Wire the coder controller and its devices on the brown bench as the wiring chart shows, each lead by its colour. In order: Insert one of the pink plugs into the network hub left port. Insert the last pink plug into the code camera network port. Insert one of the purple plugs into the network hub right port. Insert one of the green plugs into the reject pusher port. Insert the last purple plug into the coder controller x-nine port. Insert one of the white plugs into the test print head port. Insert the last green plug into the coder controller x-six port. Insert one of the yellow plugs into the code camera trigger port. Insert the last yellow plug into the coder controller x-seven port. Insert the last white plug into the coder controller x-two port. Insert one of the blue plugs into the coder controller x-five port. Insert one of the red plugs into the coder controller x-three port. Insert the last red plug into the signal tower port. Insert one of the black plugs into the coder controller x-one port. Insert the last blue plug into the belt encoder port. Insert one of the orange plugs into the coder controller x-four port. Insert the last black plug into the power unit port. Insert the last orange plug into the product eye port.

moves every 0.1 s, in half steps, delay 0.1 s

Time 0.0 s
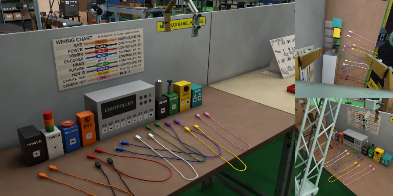C523 R535565605500600500562500422176e619442532

hold
B505500500
B516500500
B531500500
B544500500
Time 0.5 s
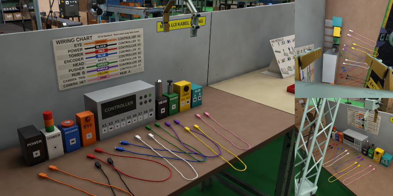C523 R532565603499600500562500422176e617442530

B551500500
B551500500
B544500500
B532500500
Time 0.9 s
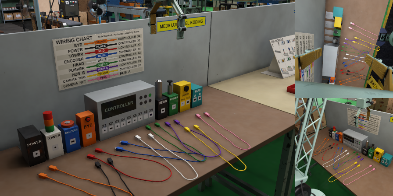C523 R515565589500600500562500422176e601442518

B516500500
hold
hold
hold
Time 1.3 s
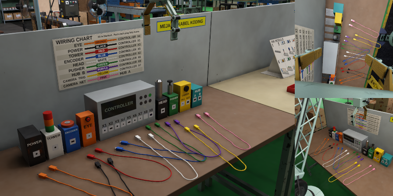C523 R510565585501600500562500422176e594442512

hold
hold
R510512502500516500460
R520524507501532502460
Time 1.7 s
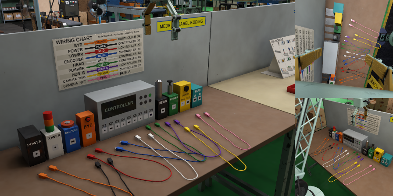C523 R510566586500600500561500421176e595442513

R535540511501538502460
R545550514501540502500
R553562517501538502460
R557564517501538502460
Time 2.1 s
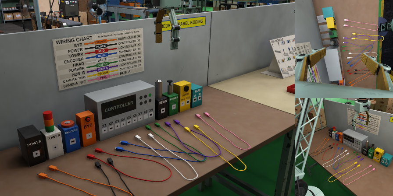C523 R518575588499600500536501407143e597441514

R557564517500538500460
R557564517500538500460
R555564518502538499460
R557562517503538501460
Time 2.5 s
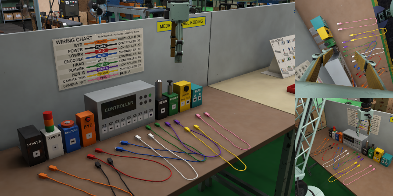C523 R529588591498600500511500401098e600441518

R556564515503538501460
R557566517502538499460
R557564517500538500472
R555564518500538500500
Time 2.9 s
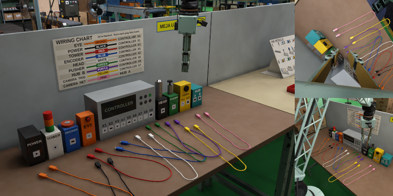C523 R542603595498600502479501402033e603443524

R555566518502538499500
R553566517502538499500
R553566519502538499500
R552566521503538501500
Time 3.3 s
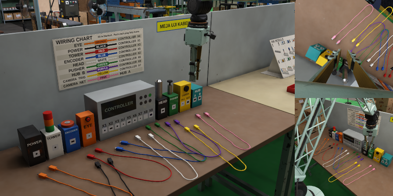C523 R554618599497600502452500412026e604447531

R550570520503538501500
R551568522502540499500
R547570524502540499500
R543570525502538499500
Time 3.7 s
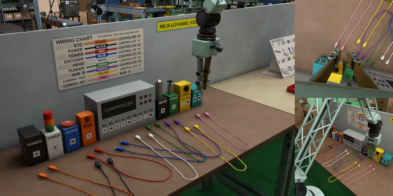C523 R565633604497600503428500430026e606453541

R539572527502538499500
R533572532503538501500
R523562529503534501500
R515550524502528499500
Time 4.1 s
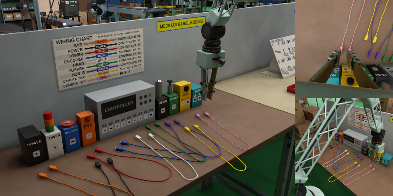C523 R572646610498600504413500450026e606462552

R507534517502516499500
R503520512
R502508506
R500506504
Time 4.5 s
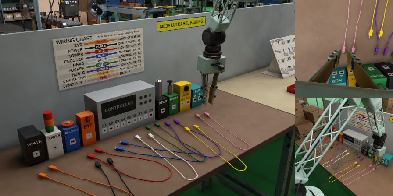C523 R574654614498600504407500463026e605468558

hold
hold
hold
R505522491
R508546484
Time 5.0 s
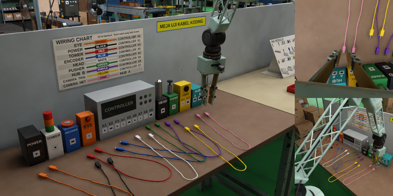C523 R574655614498600505407500462026e604468559

R507562482500498500500
R505560487
R502546495
R499530498
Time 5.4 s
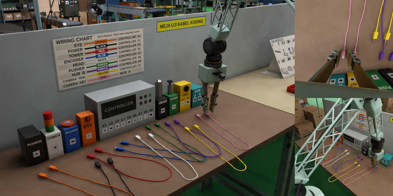C523 R576665611498600504408500461026e602475564

R499512498
R500504500
hold
R500500500500500500474
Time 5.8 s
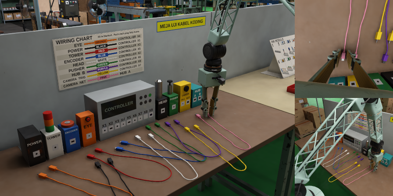C523 R576670611498600505408500461026e600478566

R500500500
hold
hold
hold
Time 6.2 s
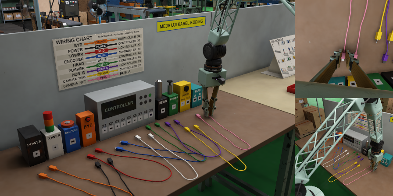C523 R576670611498600504408500461015e600478566

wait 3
R500482500500496500500
R500460504500490500500
R494444526500484500500
R487446551500480500500
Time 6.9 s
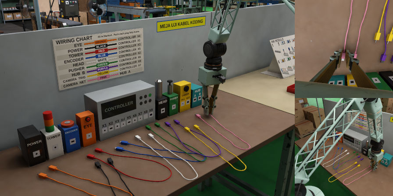C523 R576666611498600505409500458015e602475564

R481466569497476499500
R481484573500476500500
R484498565503480501500
R490502548503484501500
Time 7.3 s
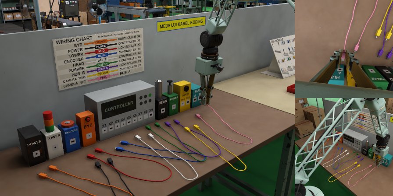C523 R572658624498600503417500444015e604474565

R491504530
R490508517
R493506509
R496504506
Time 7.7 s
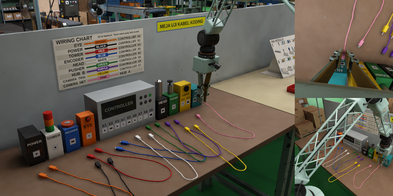C523 R570659631497600503422500438015e604478568

R497502503
hold
R498502501
hold
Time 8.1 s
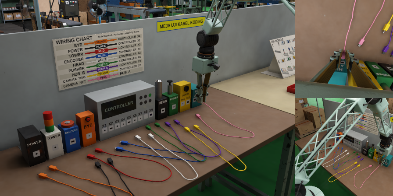C523 R569659632497600504422500438015e603479568

hold
hold
hold
R498500505
R497498508
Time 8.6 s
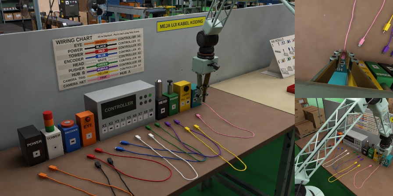C523 R569660632497600504422500438015e603479568

R495500509
R493500509
R493500509
R492500508
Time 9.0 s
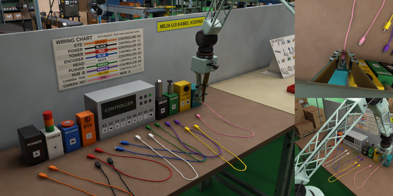C523 R568660634497600504422500438015e603480569

R492500508
R493498509
R494498511
R492500512
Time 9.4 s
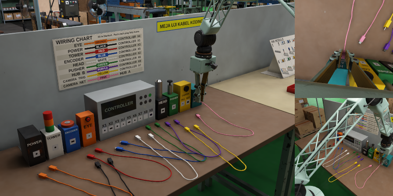C523 R567660635498600504422500438015e602481569

R490500513
R490500513
R492500512503500503500
hold
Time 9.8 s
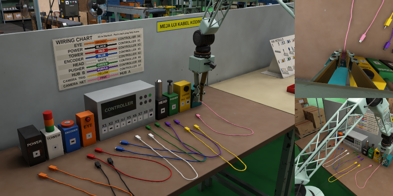C523 R566660637498600503422500438015e602482570

hold
hold
R499498503
R500500500503500501514
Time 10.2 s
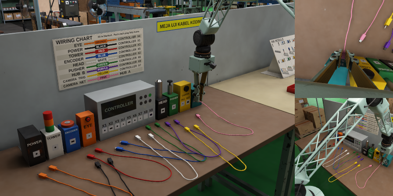C523 R566660637497600503422500438015e602482570

R502498499500500500508
R502498499500500500500
hold
hold
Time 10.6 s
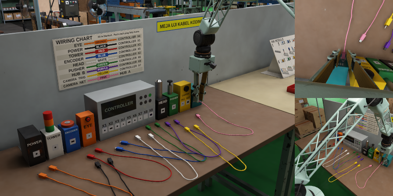C523 R566659637497600504422500438026e602482570

hold
R499496498
R502476495500504500500
R502458484500510500504
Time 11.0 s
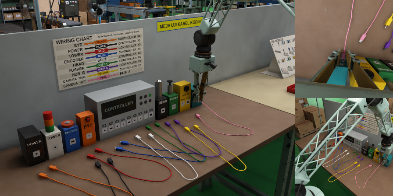C523 R566659637497600504422500438023e602481569

R496456450500520500500
R486472415500526500500
R480488396499528498500
R478500396499530498500
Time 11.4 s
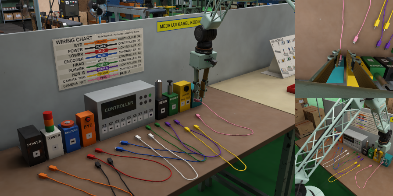C523 R565652627497600505414500449027e602472561

R485514422497530499500
R491520452496528500500
R496518480496516500500
R500514494
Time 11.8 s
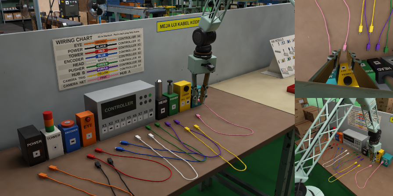C523 R562653610498600507405500469027e597468553

hold
hold
hold
R500500500
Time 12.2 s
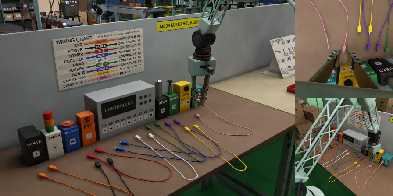C523 R561655609499600505404500471027e596469554

R499504498
R502524490500502500500
R506544482
R506560484
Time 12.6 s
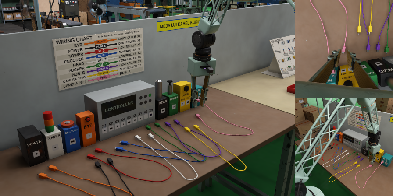C523 R562657608499600505404500471027e595470555

R504560488
R501548493
R501532497
R500514500
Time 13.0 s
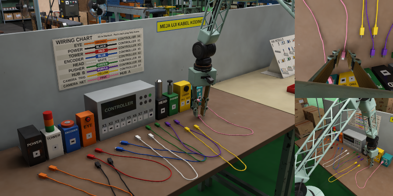C523 R562669605499600505404500471027e591477560

hold
R500500500500502500500
R502500499500502500473
hold
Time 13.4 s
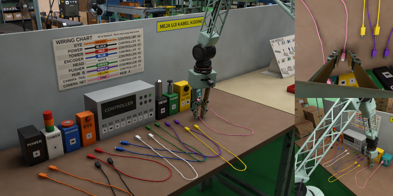C523 R562671605499600505404500472027e591479561

hold
hold
hold
hold
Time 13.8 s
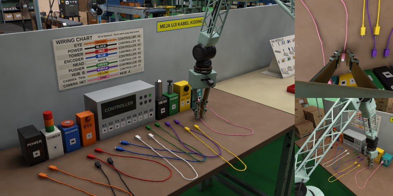C523 R563671605499600505404500472015e591479561

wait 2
R500476500500494500500
R499450503500486500500
R497422514500478500500
R494418533498470501500
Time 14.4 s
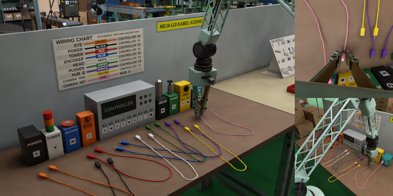C523 R563666605498600506405500467015e593475558

R491444560497466499500
R488484579497466499500
R486520569499472498500
R489534541503478501500
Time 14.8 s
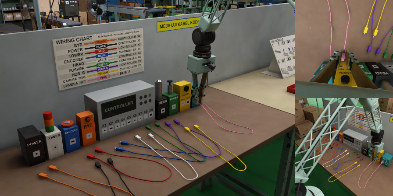C523 R561654617498600504416500446015e598471558

R490528524
R493518514505496502500
R493506509
R494502507
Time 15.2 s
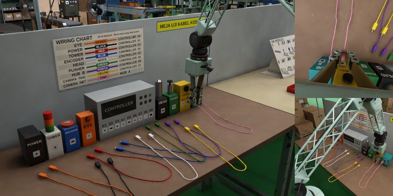C523 R559659623497600504422500438015e596477563

R495502504
hold
R499500503
hold
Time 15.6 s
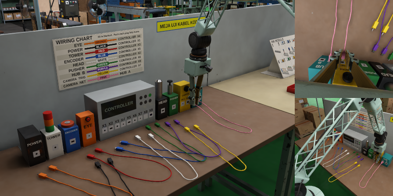C523 R558660624497600504422500438015e596478563

hold
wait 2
R502502499
R499502503
R496502506
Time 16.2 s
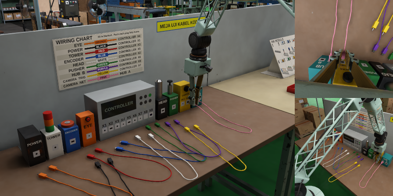C523 R558660624497600504422500438015e596478563

R493500509
R493500509
R493500509
R493500509
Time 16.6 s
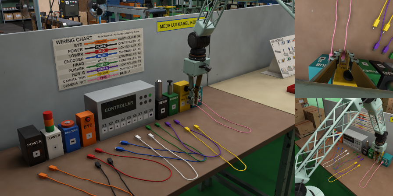C523 R557660626497600504422500438015e595479564

R492500512
R492500512
R492500512
R491502515
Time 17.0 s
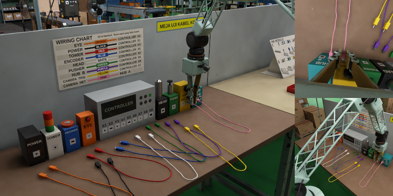C523 R556660627497600503422500438015e595480565

R489502515
hold
hold
hold
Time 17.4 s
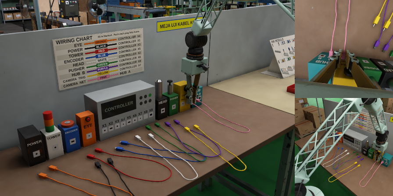C523 R555660628498600503422500438015e594481565

R498500505
R501500502501500502514
R502500499501500502508
hold
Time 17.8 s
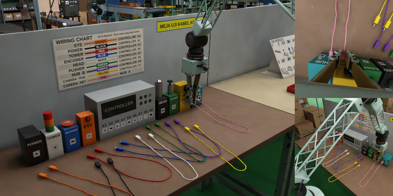C523 R555660628497600504422500438015e595481565

R500500500
R500496500
R501482497
R500464489502502499504
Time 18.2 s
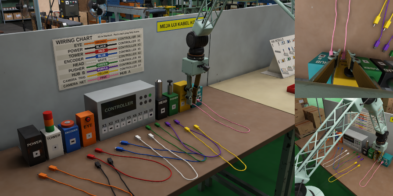C523 R555660628496600504422500438023e595481565

R486456467500506500500
R466464440499508498500
R449480426499510498500
R441494416499510498500
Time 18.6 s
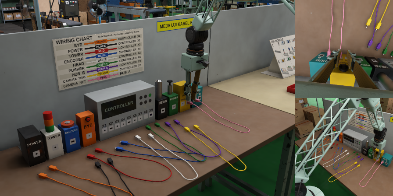C523 R552652621496600505420500441027e594473558

R439502417499510498500
R441502416497510499500
R443504420498510501500
R451506429498510501500
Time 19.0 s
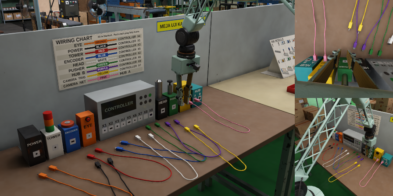C523 R539651604498600506415501447027e584470547

R465512452496510502500
R483518475496508502500
R494516492
R498510496
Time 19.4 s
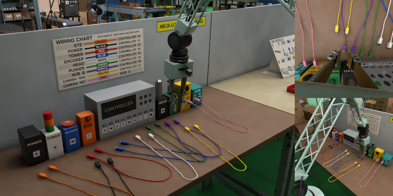C523 R531654593499600506412501453027e578470541

hold
hold
hold
hold
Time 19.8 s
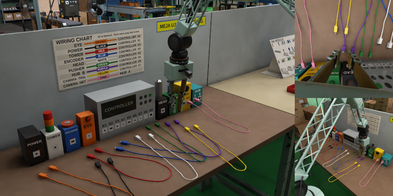C523 R531655592498600505411500454027e577471542

R505522491
R510546483500502500500
R510562483
R508560488
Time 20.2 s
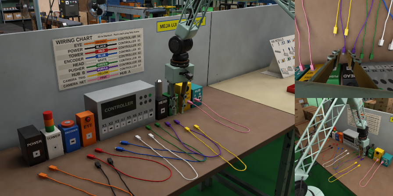C523 R532660591498600505411500454027e576474543

R506548493
R501532497
R501514497
R500504500
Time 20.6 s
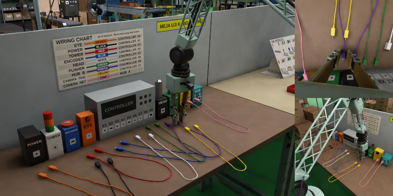C523 R533670589498600505411500454027e572480547

hold
R500498500500500500473
hold
hold
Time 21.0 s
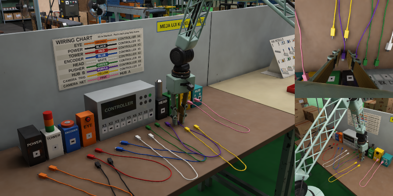C523 R533671589498600505411500454027e572481547

hold
hold
hold
R500476500
R501450502
